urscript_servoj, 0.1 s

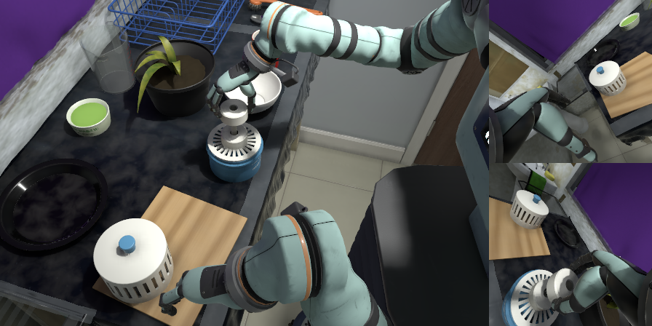R joints 0 39 3 122 65 -91 35, 398 -334 173, 0 0 -100, 98 18 0, 50, tips 13 6 104, 18 68 105, 3 70 105. L joints 17 -5 -22 128 37 -139 71, 395 89 242, 0 0 -100, -100 0 0, 81, tips 13 10 103, 18 -89 104, 3 -89 105. Torso joints 328. Base. Camera 341 273 768, 4 -62 -78, -100 -5 0
servoj([-0.0054, 0.6893, 0.0455, 2.1263, 1.1315, -1.5828, 0.6150]) # right
rq_move(96) # right
set_thumb([0.013, 0.006, 0.104]) # right
set_index([0.018, 0.068, 0.105]) # right
set_middle([0.003, 0.070, 0.105]) # right
servoj([0.3040, -0.0922, -0.3816, 2.2357, 0.6457, -2.4293, 1.2418]) # left
rq_move(0) # left
set_thumb([0.013, 0.010, 0.103]) # left
set_index([0.018, -0.089, 0.104]) # left
set_middle([0.003, -0.089, 0.105]) # left
set_torso([0.328])
set_base([0.000, 0.000, 0.0000])

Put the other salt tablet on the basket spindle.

servoj([-0.0103, 0.6870, 0.0446, 2.1259, 1.1263, -1.5766, 0.6103]) # right
rq_move(144) # right
set_thumb([0.014, 0.026, 0.102]) # right
set_index([0.017, 0.057, 0.104]) # right
set_middle([0.003, 0.062, 0.104]) # right
